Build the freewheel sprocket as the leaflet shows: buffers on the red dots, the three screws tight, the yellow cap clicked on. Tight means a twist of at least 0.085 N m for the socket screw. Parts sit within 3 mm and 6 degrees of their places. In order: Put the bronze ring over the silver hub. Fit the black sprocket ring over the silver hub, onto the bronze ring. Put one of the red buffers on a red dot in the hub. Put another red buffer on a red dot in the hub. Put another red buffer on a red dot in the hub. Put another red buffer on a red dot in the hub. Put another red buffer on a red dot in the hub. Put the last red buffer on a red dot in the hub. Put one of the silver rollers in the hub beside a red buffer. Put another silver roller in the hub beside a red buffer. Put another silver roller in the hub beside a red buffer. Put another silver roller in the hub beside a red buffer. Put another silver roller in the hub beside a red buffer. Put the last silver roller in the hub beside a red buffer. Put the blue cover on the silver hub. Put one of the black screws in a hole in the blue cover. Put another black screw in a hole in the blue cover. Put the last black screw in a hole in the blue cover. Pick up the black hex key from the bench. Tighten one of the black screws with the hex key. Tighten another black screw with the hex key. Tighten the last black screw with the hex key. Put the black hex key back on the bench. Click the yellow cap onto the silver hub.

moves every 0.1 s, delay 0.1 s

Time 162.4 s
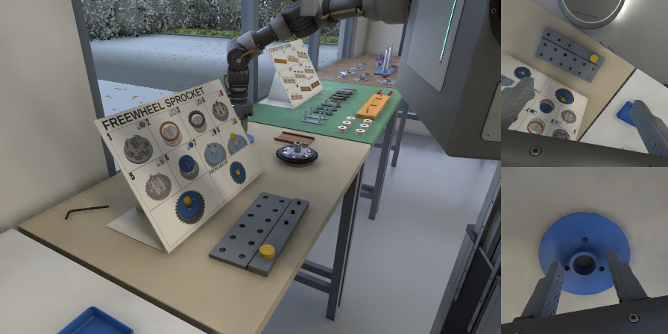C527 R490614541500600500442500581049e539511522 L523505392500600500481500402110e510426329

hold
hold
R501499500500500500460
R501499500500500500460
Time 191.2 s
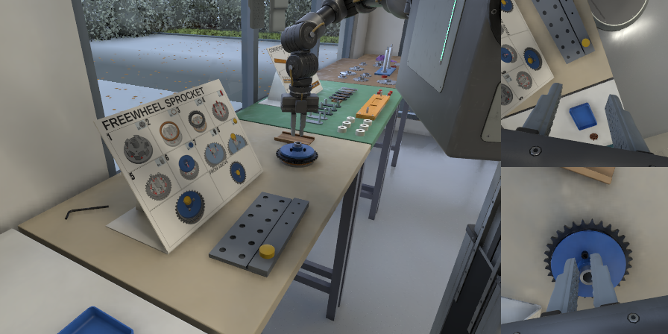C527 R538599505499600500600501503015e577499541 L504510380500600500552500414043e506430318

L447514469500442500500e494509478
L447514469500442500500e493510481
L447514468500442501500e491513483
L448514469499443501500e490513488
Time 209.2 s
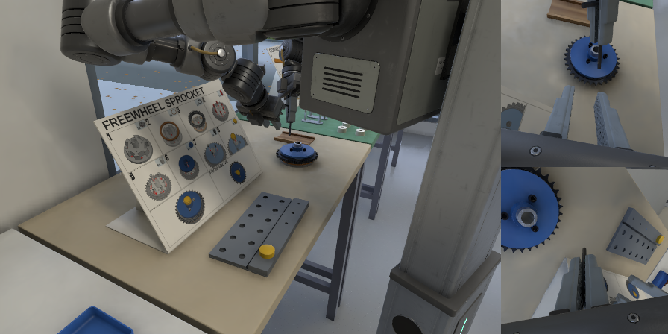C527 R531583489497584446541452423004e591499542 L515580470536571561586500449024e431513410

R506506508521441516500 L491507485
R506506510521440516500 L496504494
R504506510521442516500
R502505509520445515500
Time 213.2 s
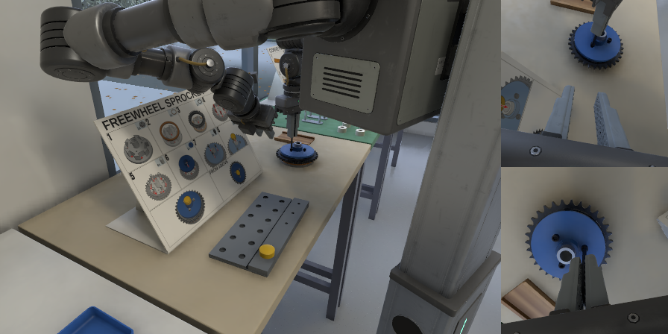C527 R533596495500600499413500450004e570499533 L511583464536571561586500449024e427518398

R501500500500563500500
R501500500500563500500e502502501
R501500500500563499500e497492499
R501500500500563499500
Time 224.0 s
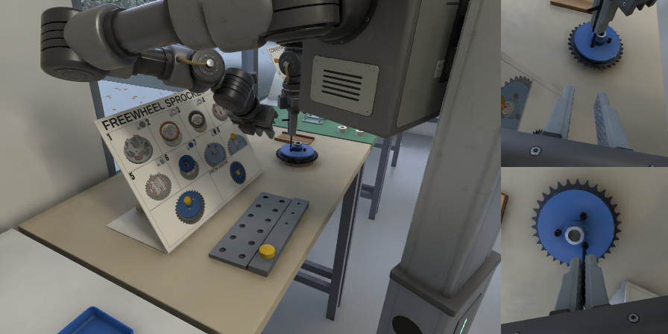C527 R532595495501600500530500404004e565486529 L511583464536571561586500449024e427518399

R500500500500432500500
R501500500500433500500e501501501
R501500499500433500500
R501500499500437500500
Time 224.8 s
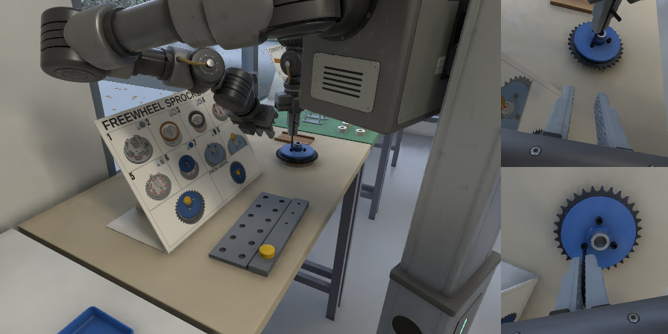C527 R533595495500600500598500521004e565485529 L512583464536571561586500449024e427518398

R500500500
R500501500
R500502500
R500504500500502500500
R500504499500504500500
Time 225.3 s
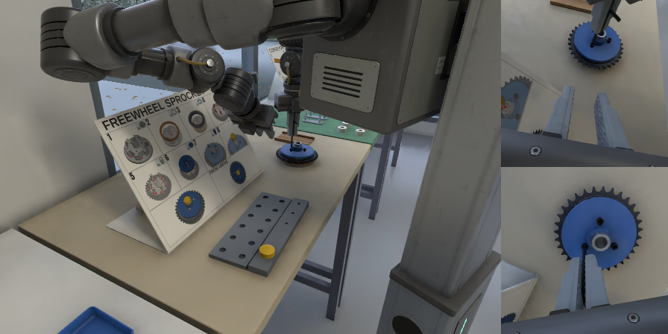C527 R533595495500600501598500521004e564486529 L512583464536571561586500449024e427518398

R500504500500518500500
R500502500500541500500
R500501500500559501500
R499501500500567501500
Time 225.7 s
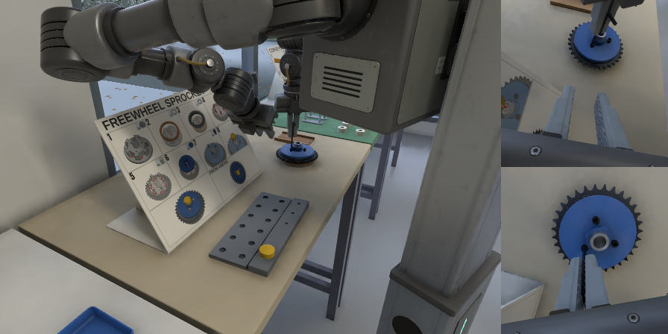C527 R533596495500600501600500498004e564488529 L512583464536571561586500449024e427518398

R499501500500568501500
R499501500500568500500
R499500501500568501500e505509503
R499500501500569501500
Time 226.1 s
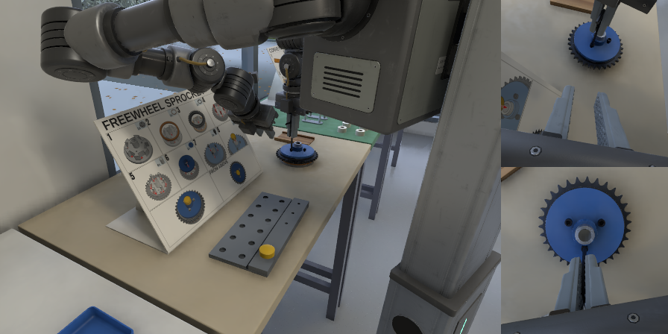C527 R533596495501600501562500422004e566492531 L512583464536571561586500449024e427518398

R499500501500569501500
R499500501500568500500
R500500501501568500500e504508503
R500500501501568501500
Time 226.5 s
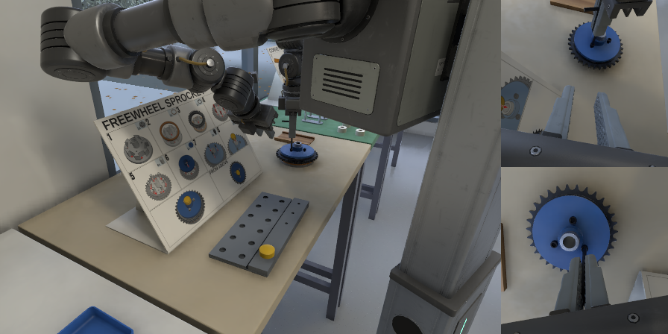C527 R533596495501600500478500403004e569496532 L512583464536571561586500449024e427518399

R500500501501568501500
R500500502501568500500e505507503
R500501502500568500500
R501501501501569500500
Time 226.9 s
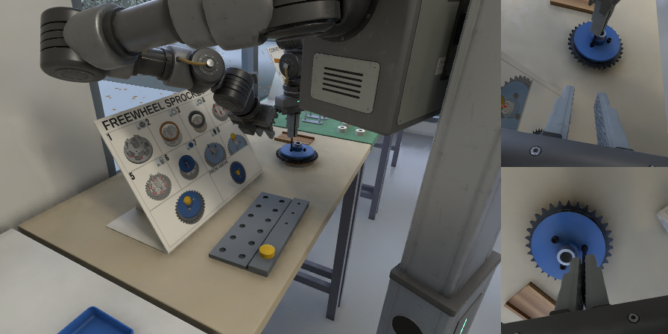C527 R533596495501600499410500456004e571500534 L512583464536571561586500449024e427518398

R501501501501568500500
R501500501501568499500e500502500
R501500501500568499500e498496499
R501500500500568499500e499495500
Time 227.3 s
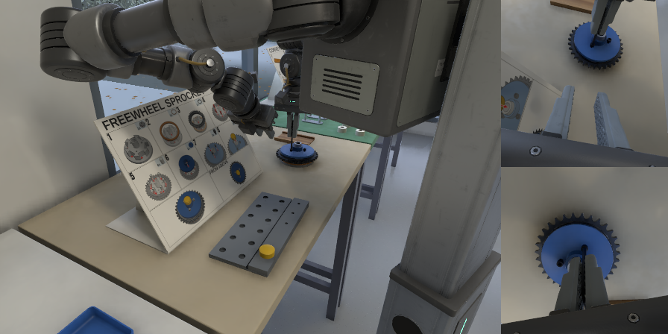C527 R533597495500600499409500542004e572503534 L511583464536571561586500449024e427518399

R501500500501567500500
R501500500500568500500e501505500
R501500500500569500500e498497499
R501500500499569500500e498495499
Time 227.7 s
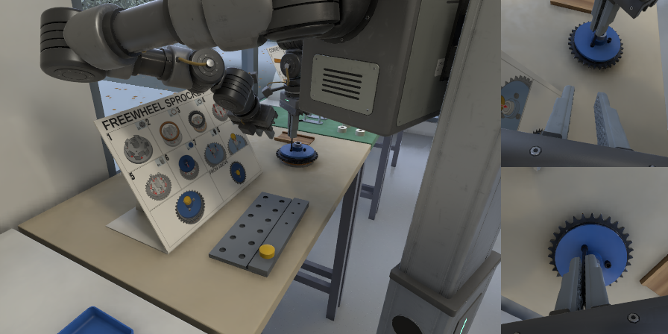C527 R533597495499600500476500597004e572503534 L511583464536571561586500449024e427518399

R501500499500555499500
R501500499500531499500
hold
hold
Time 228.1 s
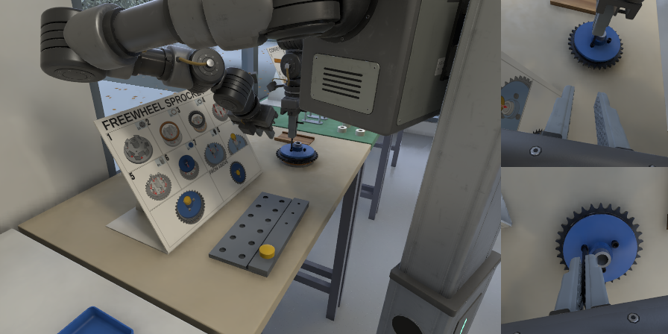C527 R533597495499600500545500589004e572502534 L511583464536571561586500449024e427518399

R501500500
hold
R501497500500494500500
R501494500500484500500
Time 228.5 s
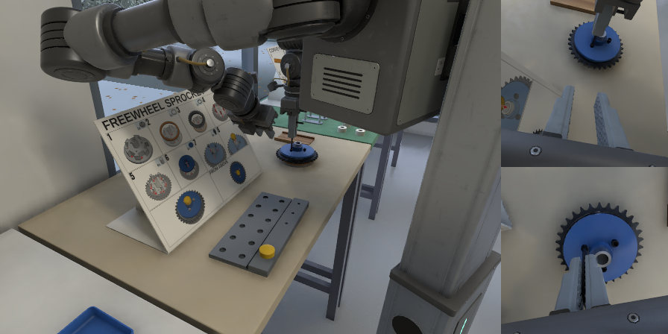C527 R533597495499600500546500589004e572502534 L511583464536571561586500449024e427518399

R501494500500465499500
R500497500500447500500e497489498
R500499500500436500500
R500500501500433500500
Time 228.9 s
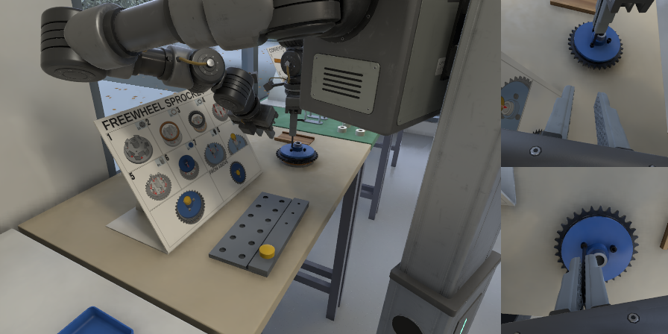C527 R533595495499600500508500600004e572499534 L512583464536571561586500449024e427518399

R500500501500432500500
R500500501500433500500e496490498
R500499500500433500500
R499499500500433500500
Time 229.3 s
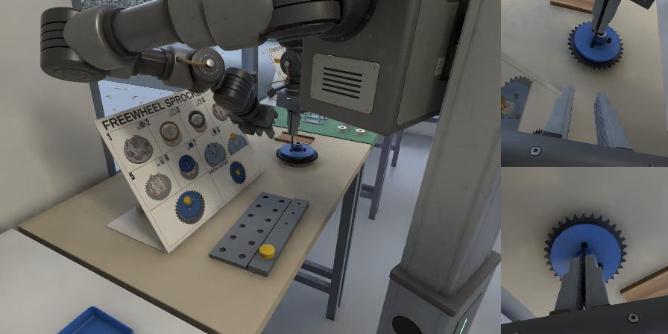C527 R533595495500600499428500570004e571496534 L512583464536571561586500449024e427518398

R499500500500433500500
R499500500500433500500e494491496
R500500500500433500500
R500499500500433500500
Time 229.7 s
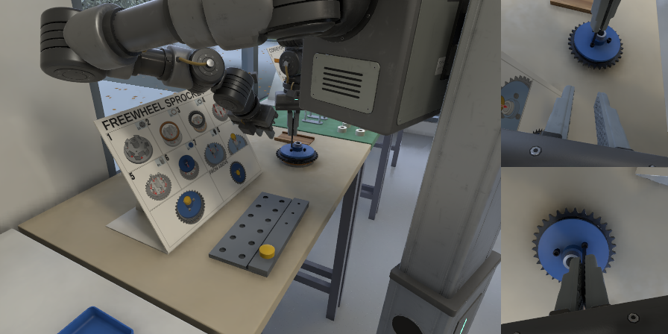C527 R533595495501600499401501489004e569493532 L511583464536571561586500449024e427518398

R500499500500433500500e495491496
R499500500500432500500
R499500500500433500500e493487495
R500500499500433500500
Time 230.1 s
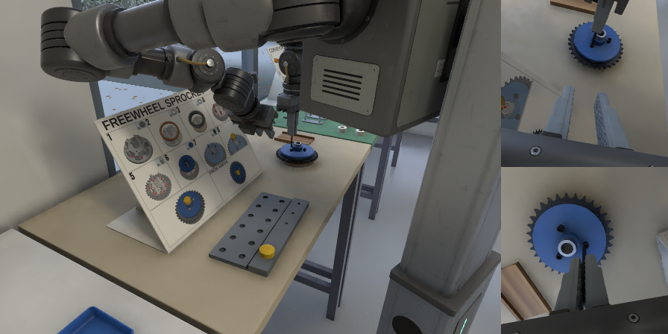C527 R533595495501600500446501416004e566489531 L512583464536571561586500449024e427518399

R500499499500433501500
R500500499499432500500e501501501
R500500499499433500500 Le501495504
R501500500500433500500
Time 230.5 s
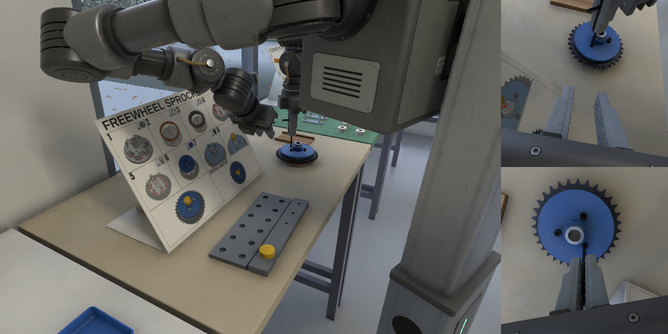C527 R532595495500600501530501405004e565486529 L511583464536571561586500449024e427518398

R501500500500433500500
R501499499500433500500e503504502
R500500498500433500500
R501500499500437500500
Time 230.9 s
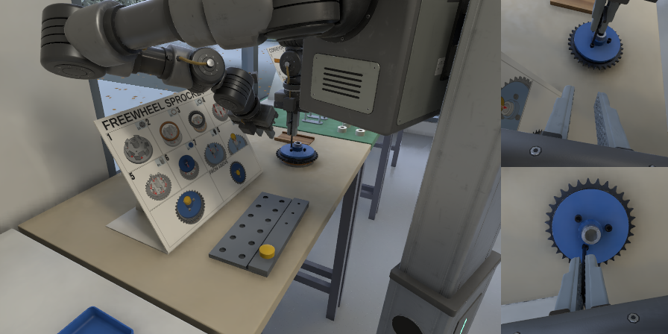C527 R533595495500600501588500452004e564486529 L512583464536571561586500449024e427516399

R501500501500457500500
hold
R500500500500496500500
hold
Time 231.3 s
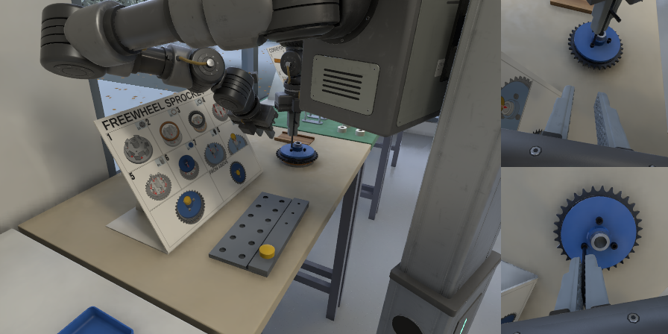C527 R533595495500600500598500521004e565486529 L512583464536571561586500449024e427516399

hold
R500501500
R500503500
R500504500500503500500
R500504500500509500500
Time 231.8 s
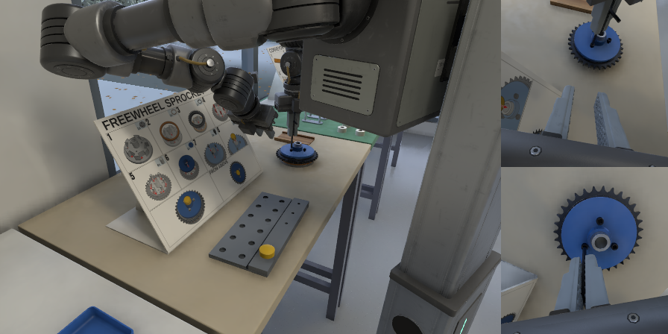C527 R533596495500600501598500521004e565487529 L512583464536571561586500449024e427516399

R500503500500529500500
R500502500500551500500
R499501500500564500500e503509503
R499500500500568500500
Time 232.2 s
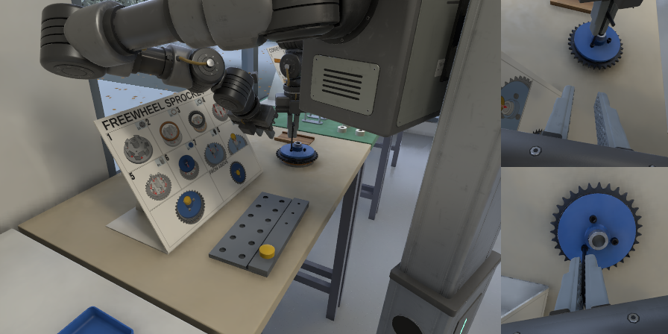C527 R533597495500600501599500488004e565489530 L512583464536571561586500449024e427516399

R499500501500568501500
R499500501500568501500e506510504
R499500501500568501500
R499500501501569500500
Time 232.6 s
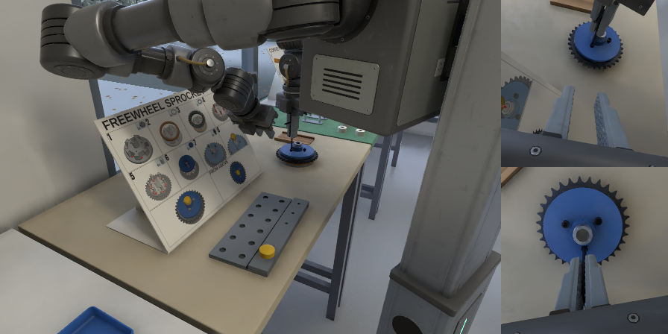C527 R533597495501600500553500415004e567493531 L512583464536571561586500449024e427517399

R499500501501568500500e504508503
R500500501501568500500
R500500501501568501500
R500500501501569501500e505510503
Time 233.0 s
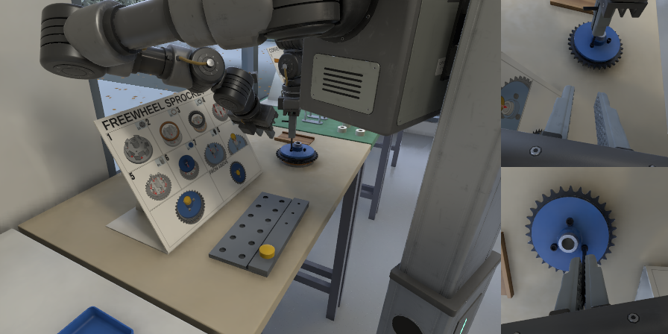C527 R533597495501600500478500402004e569496532 L512583464536571561586500449024e427516399

R500501502501568500500
R500501502500568500500
R501501501501568500500e504508502
R501501501501568500500
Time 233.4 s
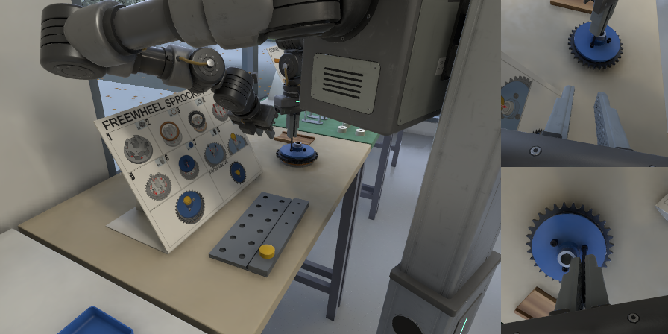C527 R533597495501600499406500466004e571500534 L512583464536571561586500449024e427517399

R501501501501568500500
R501500501500568500500e502501501
R501500501500568500500e498495499
R501500500500568499500
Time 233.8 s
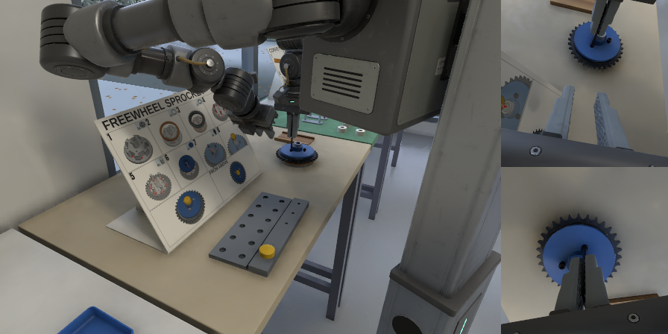C527 R533597495499600499415500552004e573503534 L511583464536571561586500449024e427517399

R501500500500568499500
R501500500500568499500e501507500
R501500500500567500500e496495498
R501500500500564500500
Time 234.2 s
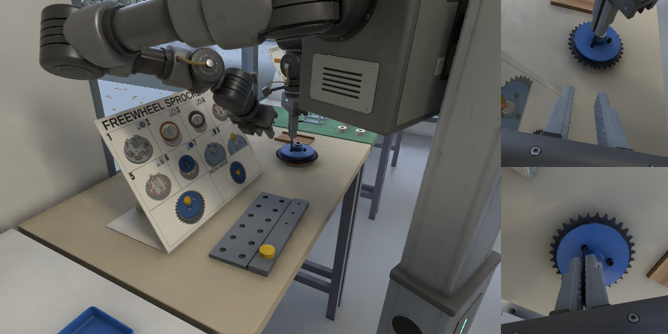C527 R533597495499600499487501599004e573504535 L511583464536571561586500449024e427517399

R500500500500543500500
R500500500500520499500e498499499
hold
hold
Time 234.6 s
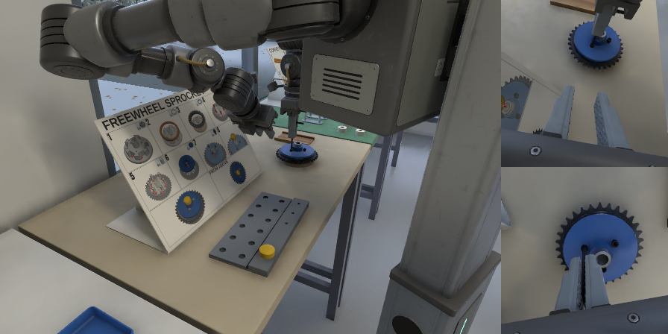C527 R533597495499600500546501589004e572502534 L511583464536571561586500449024e427517399

hold
R501497500500493500500
R501494500500483500500
R501494500500464500500
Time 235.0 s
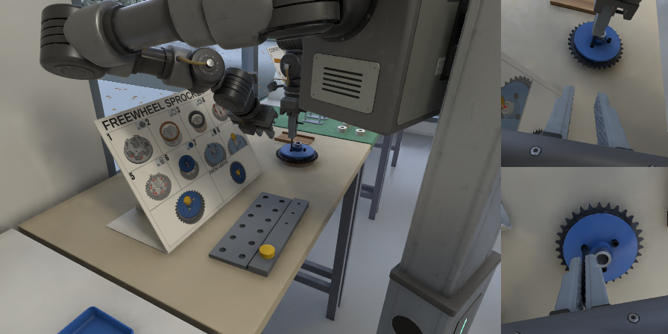C527 R533597495499600500544500590004e572502534 L511583464536571561586500449024e427517399

R500497500500447500500
R500499500500436500500e496490498
R500500501500434500500
R500500501500434500500
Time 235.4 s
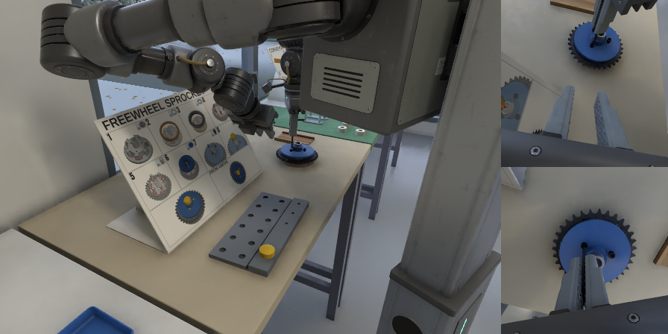C527 R533595495500600500485500599004e571499534 L512583464536571561586500449024e427517399

R500500500500433500500e496491498
R500500500500432500500
R500499500500432500500
R499500500500433500500e495490497
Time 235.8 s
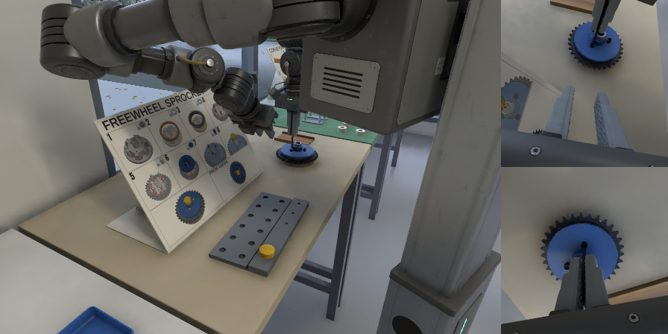C527 R533595495500600499415500552004e570495533 L512583464536571561586500449024e427517399

R499500500500433500500
R499500500500433500500
R499499500500432500500
R500499500500433500500e494488496
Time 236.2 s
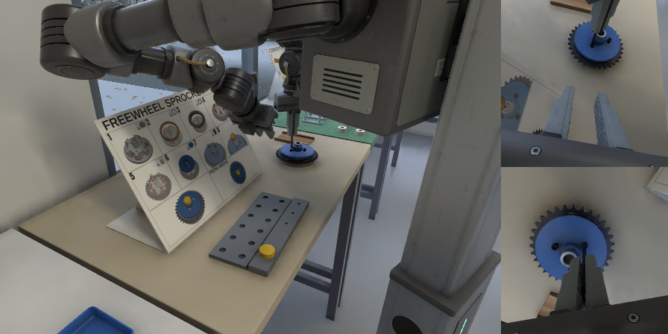C527 R533595495501600500406501467004e568492532 L511583464536571561586500449024e427517399

R500499500500433500500
R500499500500433500500
R500501499499433500500
R500500499500433500500
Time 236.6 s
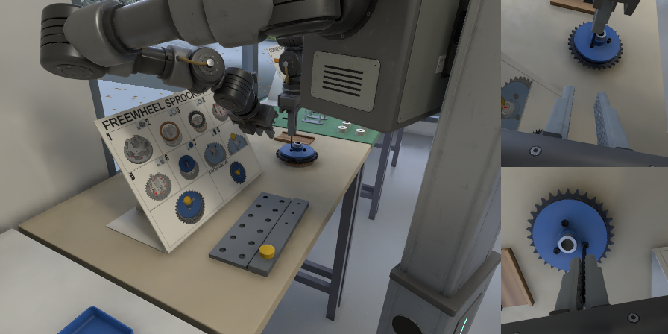C527 R533595495501600500455501411004e565488530 L512583464536571561586500449024e427517399

R500500499500433500500e499499499
R500499499500433500500
R500500499499433500500
R500499500500433500500e501500501
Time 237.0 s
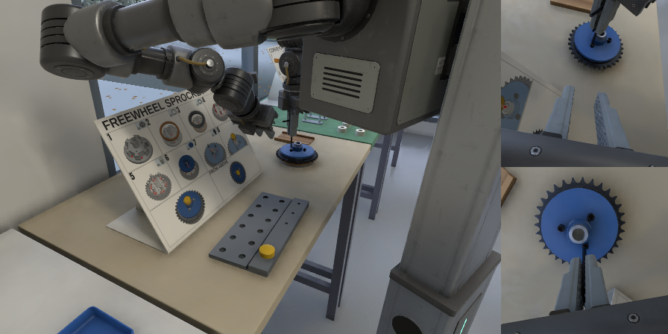C527 R533595495501600501550501413004e565487529 L511583464536571561586500449024e427517399

R501500500500433500500
R501500500500433500500
R501500500500436500500
R501500499500457500500
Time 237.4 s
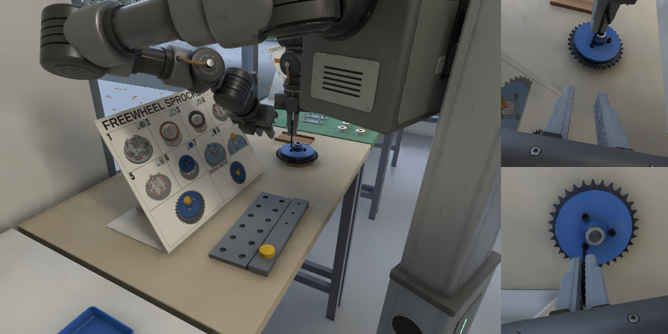C527 R533595495500600501599501484004e565486529 L512583464536571561586500449024e427517399

R500500499500480500500
hold
hold
hold
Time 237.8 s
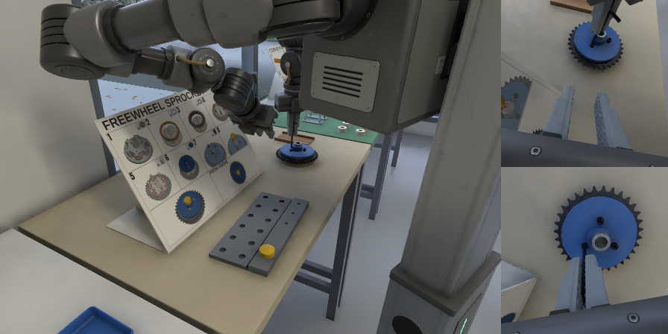C527 R533595495499600501598500522004e564485529 L511583464536571561586500449024e427517399

R500501500
R500503500
R500504500500503500500
R500504500500509500500
R500503500500528500500
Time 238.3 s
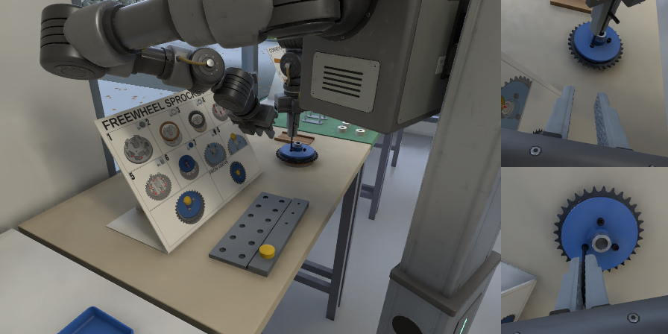C527 R533596495499600501598500521004e564486529 L512583464536571561586500449024e427517399

R500501500500549500500
R499501500500562500500
R499501501500565500500
R499501501500565501500e504508503
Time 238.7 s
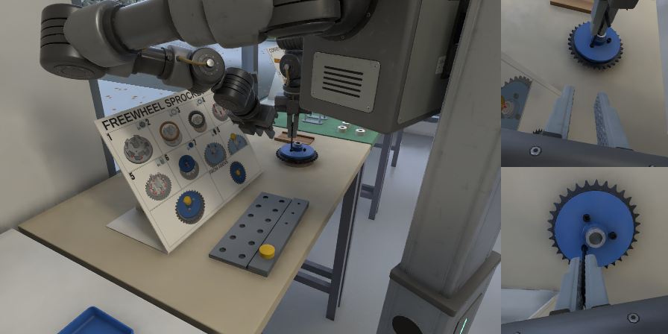C527 R533597495500600501595500468004e565489530 L512583464536571561586500449024e427517399

R499501501500565501500
R499501501501565501500
R499501501501565500500
R500501501500565500500
